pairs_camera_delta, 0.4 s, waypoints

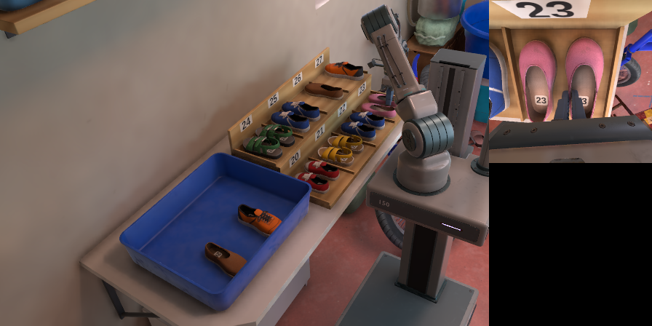R 583 -249 1901, 7 82 56, 51 -51 69, 5. Base. Camera 1076, -12 -78 -61

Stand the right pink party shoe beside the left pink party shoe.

position x=+0 y=+1 z=+1 rotation rx=+0.1 ry=-0.2 rz=+0.3 grip=+17 | base forward=+0 left=+0 turn_left=+0.0
